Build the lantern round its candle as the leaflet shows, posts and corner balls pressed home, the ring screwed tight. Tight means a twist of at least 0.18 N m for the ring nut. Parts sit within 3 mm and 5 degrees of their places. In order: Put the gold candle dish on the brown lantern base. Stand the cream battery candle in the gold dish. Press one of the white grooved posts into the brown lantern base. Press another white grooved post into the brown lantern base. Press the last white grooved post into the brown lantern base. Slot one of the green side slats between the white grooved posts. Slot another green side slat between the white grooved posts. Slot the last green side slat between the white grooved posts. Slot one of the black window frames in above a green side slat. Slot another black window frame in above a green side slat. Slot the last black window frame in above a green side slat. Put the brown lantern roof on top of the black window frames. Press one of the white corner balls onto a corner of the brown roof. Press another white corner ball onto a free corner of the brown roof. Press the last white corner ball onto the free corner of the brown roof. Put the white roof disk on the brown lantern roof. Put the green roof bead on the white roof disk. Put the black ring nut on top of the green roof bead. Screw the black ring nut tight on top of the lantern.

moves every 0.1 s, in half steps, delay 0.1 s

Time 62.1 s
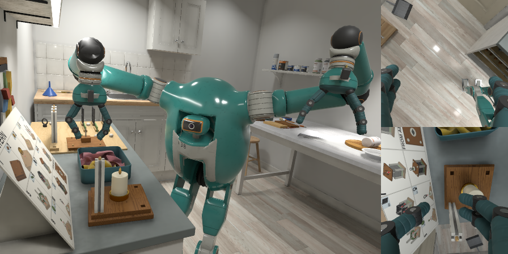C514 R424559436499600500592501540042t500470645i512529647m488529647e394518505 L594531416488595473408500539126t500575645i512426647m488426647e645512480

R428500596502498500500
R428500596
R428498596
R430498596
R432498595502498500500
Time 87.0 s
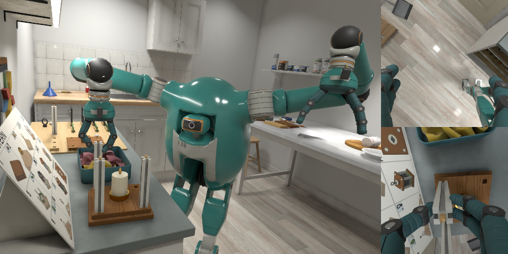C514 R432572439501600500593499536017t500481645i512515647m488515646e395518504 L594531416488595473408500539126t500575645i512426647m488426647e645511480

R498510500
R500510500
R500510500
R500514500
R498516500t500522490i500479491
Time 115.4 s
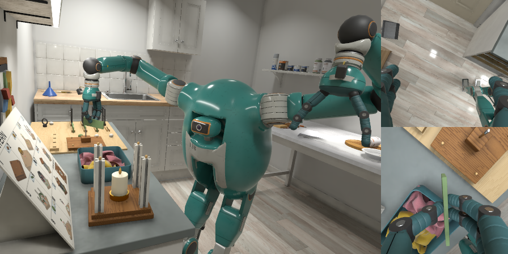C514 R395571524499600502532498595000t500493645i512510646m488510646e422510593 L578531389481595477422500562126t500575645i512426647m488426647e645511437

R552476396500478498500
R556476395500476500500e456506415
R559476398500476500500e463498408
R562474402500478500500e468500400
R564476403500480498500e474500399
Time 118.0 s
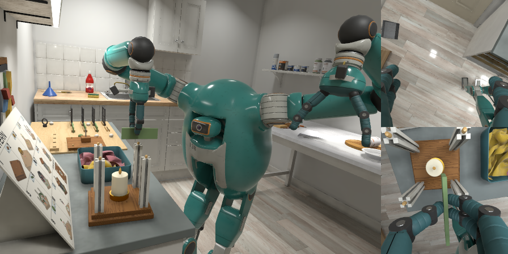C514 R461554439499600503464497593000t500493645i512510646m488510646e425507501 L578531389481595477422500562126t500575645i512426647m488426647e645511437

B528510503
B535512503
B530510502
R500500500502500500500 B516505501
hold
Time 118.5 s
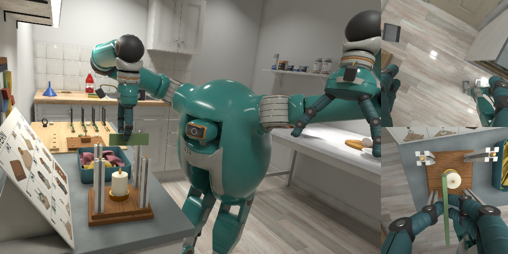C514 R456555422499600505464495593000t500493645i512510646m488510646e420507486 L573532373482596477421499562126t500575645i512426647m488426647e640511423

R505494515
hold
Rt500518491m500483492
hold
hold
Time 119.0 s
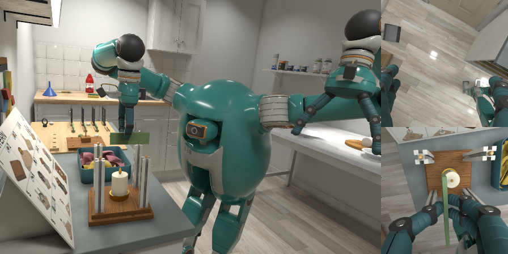C514 R457555424499600504464496593000t500492645i512510646m488510646e420507487 L574531375482596477421500562126t500575645i512426647m488426647e640511424

hold
hold
hold
R498500492
R497500484
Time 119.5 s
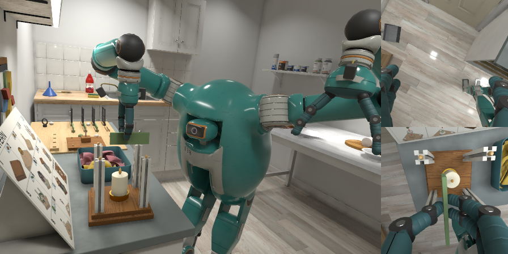C514 R457554424499600504464496593000t500492645i512510646m488510646e421507486 L574531375481595477421500562126t500575645i512426647m488426647e640511424

R496502470
R496504460
R496510460
R496516468
R496518482
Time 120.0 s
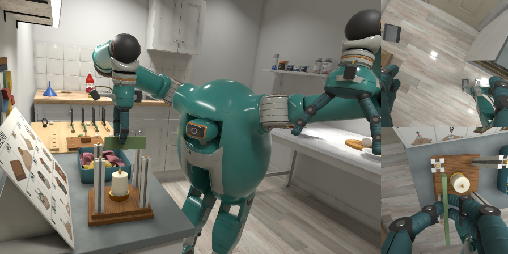C514 R455556415499600504464496593000t500492645i512510646m488510646e425509480 L574531375481595477421500562126t500575645i512426647m488426647e640511424

R499514494
hold
R500504500
hold
hold
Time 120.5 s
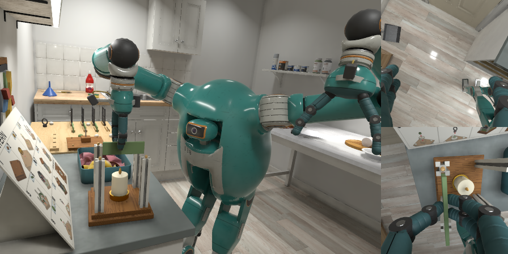C514 R455558414499600504464496593000t500492645i512510646m488510646e425510480 L574531375481595477421500562126t500575645i512426647m488426647e640511424

hold
R502502500502500500500
R502506500505500497500
R502510500507500494500
R500512500505500495500
R500512500
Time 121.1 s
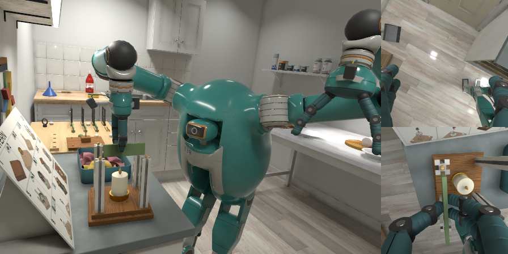C514 R456560414502600508464493593000t500492645i512510646m488510646e426512478 L574531375481595477421500562126t500575645i512426647m488426647e640511424

R500510500
R498506498
R496504499
R498504500499500504500
R502506502498500509500
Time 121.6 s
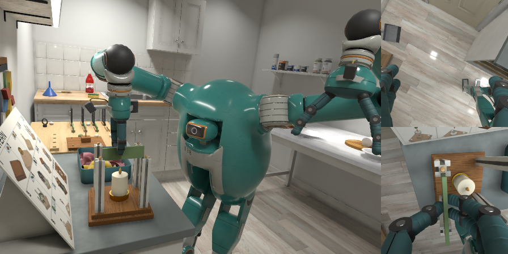C514 R455562414501600508464493593000t500492645i512510646m488510646e426513478 L574531375481595477421500562126t500575645i512426647m488426647e640511424

R504508501497500507500
R502508500
R500506500500500502500
hold
hold
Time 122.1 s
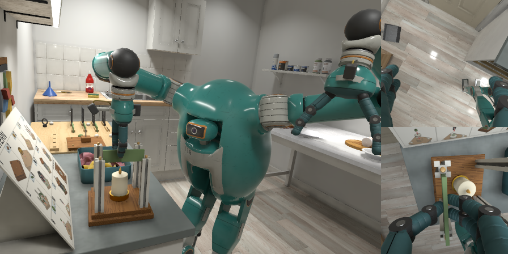C514 R456564414497600507464493593000t500492645i512510646m488510646e426513478 L574531375481595477421500562126t500575645i512426647m488426647e640511424

hold
R500510500t500515493i500485493m500485493
R500522500t500513494i500486494m500486494
R500538498507500503500t500512494i500487494m500488494
R500550498511500504500t500511495i500488495m500489495
R502556498518500507500t500510495i500489495
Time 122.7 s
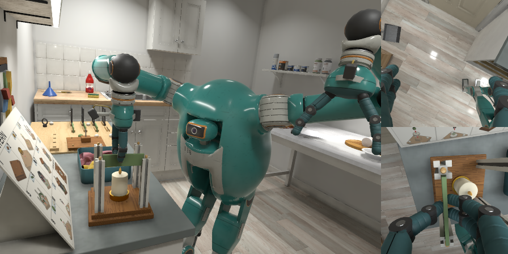C514 R455570414496599510464489593001t500492645i512510646m488510646e427516476 L574531376481595477421500562126t500575645i512426647m488426647e640511424

R501558496520500508500t500510496m500490496
R503558495522500510500
R503558495522500510500t500509496i500490495
R504560497520500508500
R504562497520500508500t500508497
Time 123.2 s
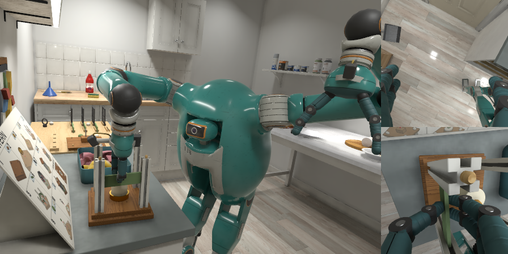C514 R456585414489595529466469589001t500492645i512510647m488510647e438525466 L574531376482595477421500562126t500575645i512426647m488426647e640511424

R502562498516500507500i500489495
R502556500509500504500
R502542500
R502528502
R500516502
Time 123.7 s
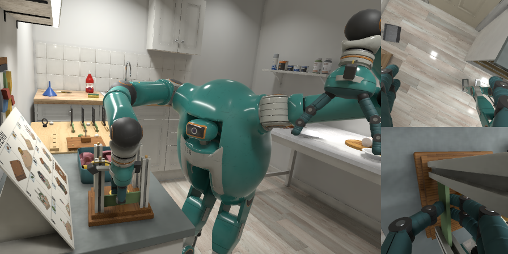C514 R456599414486591538467459585001t500492645i512511647m488511647e444533462 L574531375481595477421500562126t500575645i512426647m488426647e640511424

R500506500
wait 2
R500500500t500504499i500494498m500494498
R500498500t500501500i500500501m500499500
Rt500498500i500502500m500502500
R500496500t500497500i500503500m500503500
R500486500t500496499i500503499m500504499
R500472500498500500500t500491499i500507499m500507499
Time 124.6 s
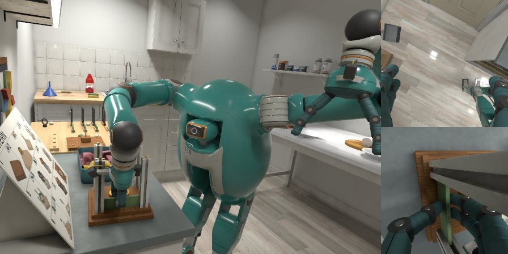C514 R456599414485591538467459585007t500489645i512513647m488513647e443533462 L574531375481595477421500562126t500575645i512426647m488426647e640511424

R498448502491500498500t500491500
R497424505482500493500i500504500m500504500
R497398505471500488500m500501500
R495386507462500483500
R485384517464502485500
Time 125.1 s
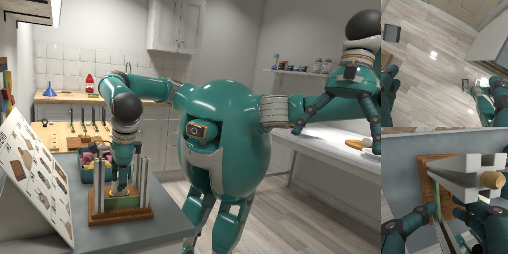C514 R455576414493598517464481592022t500480645i512519647m488519646e430519473 L574531375481595477421500562126t500575645i512426647m488426647e640511424

R471400528478506490500
R447432550489512496500
R426464570496518499500
R415482583500522500500e439486594
R413488587500522500500e446488599
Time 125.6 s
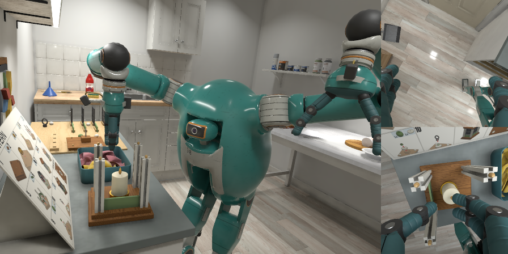C514 R442560427498600505474494596022t500480645i512519647m488519646e413510495 L574531375481595477421500562126t500575645i512426647m488426647e640511424

R416494590500522500500e452494606
R419500594500522502500
R421508595500522502500
R423518595500522500500
R426522597500524500500
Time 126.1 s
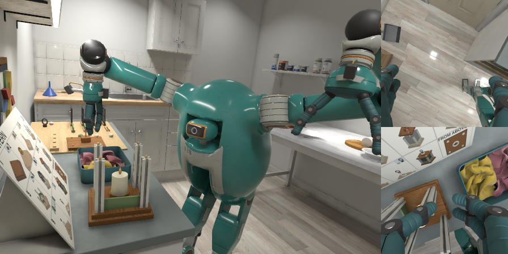C514 R420560452498600505495495600022t500480645i512519647m488519646e403511525 L574531375481595477421500562126t500575645i512426647m488426647e640511424

R428522600500524500500
R433522601500522500500
R435522603500522502500
R437522604500524502500
R442522608498524500500
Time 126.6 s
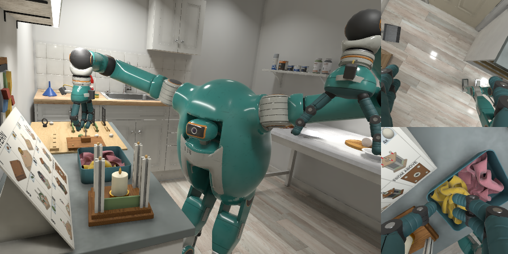C514 R401566480498600504517496598022t500480645i512519647m488519646e405512555 L574531376481595477421500562126t500575645i512426647m488426647e640511424

R445524611498524500500
R447522613500524500500
R451522612500522500500
R456522615500522500500
R460520616500524502500e555492570
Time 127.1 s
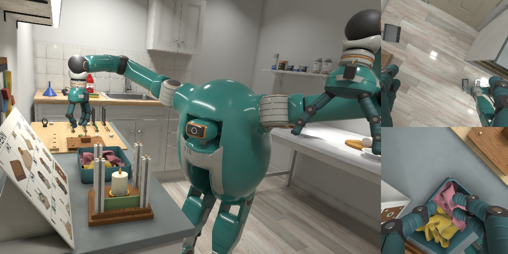C514 R387572511499600503539497592022t500480645i512519647m488519646e418510580 L574531375481595477421500562126t500575645i512426647m488426647e640511424

R462522616498524502500
R466524615498524500500
R469524619500524500500
R471522618500522500500
R475522619500522500500e544498534
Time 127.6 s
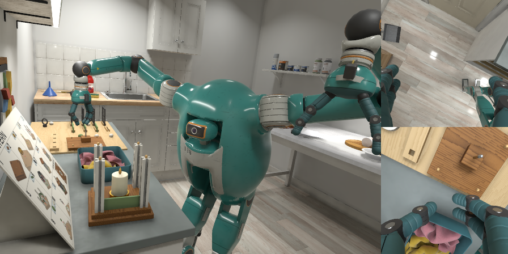C514 R377579543499600502558499581022t500480645i512519647m488519646e432507594 L574531375481595477421500562126t500575645i512426647m488426647e640511424

R481522620500524500500e541502532
R485524619498524502500
R488526623500522502500
R490528622500522500500
R494528620500522500500e519508514
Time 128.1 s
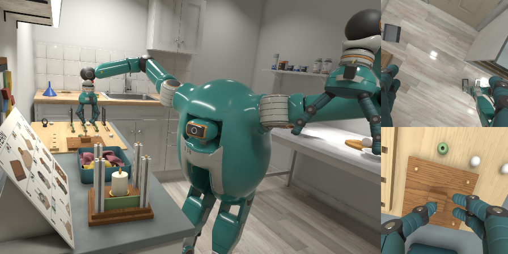C514 R373585577500600501574500567022t500480645i512519647m488519646e442507600 L574531376481595477421500562126t500575645i512426647m488426647e640511424

R496528621500522500500e515514513
R499528618500522500500e508516511
R500528612500520500500
R501524598500516500500
R502520579500514502500
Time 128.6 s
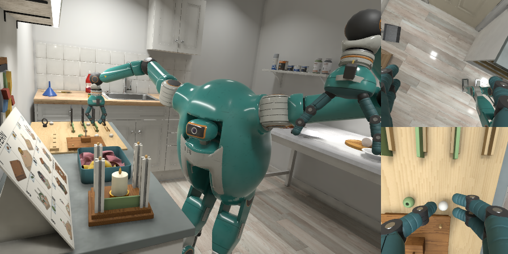C514 R373593608500600500586500551022t500480645i512519647m488519646e443511603 L574531376481595477421500562126t500575645i512426647m488426647e640511424

R502514553500510502500
R502508530
R500502512502502500500
hold
hold
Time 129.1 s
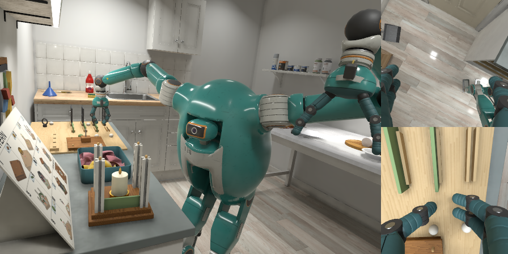C514 R373596619500600500589500545022t500480645i512519647m488519646e442513603 L574531375481595477421500562126t500575645i512426647m488426647e640511424

hold
B499498500
B495491500
B492483500
B490479499
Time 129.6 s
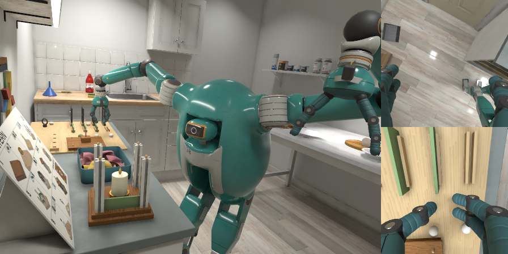C514 R371595623500600501589500545022t500480645i512519647m488519646e440513606 L572531380481595477421499562126t500575645i512426647m488426647e639511428

B490481499
B494488500
hold
hold
hold
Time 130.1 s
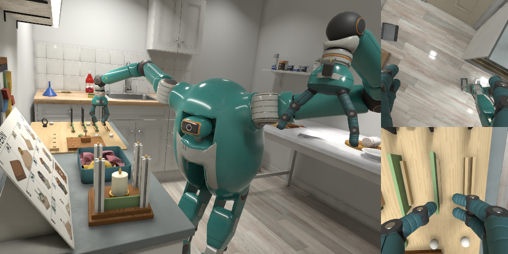C514 R369595628500600500589500545022t500480645i512519647m488519646e438513612 L570531384481595477421500562126t500575645i512426647m488426647e636511433

hold
hold
hold
hold
R491500506
